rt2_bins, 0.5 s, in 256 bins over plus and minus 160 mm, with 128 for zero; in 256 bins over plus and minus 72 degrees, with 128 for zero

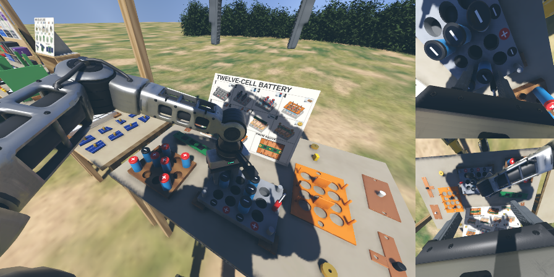R 403 4 435, 0 0 -100, 16 99 0, 110. L 385 16 67, 0 0 -100, -45 89 0, 50. Base. Head 12 41. Camera 123 17 456, 74 16 -65, 21 -98 0

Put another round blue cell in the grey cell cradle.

0 128 128 128 128 128 128 0 109 151 166 128 128 128 140 128 128 128 128 128
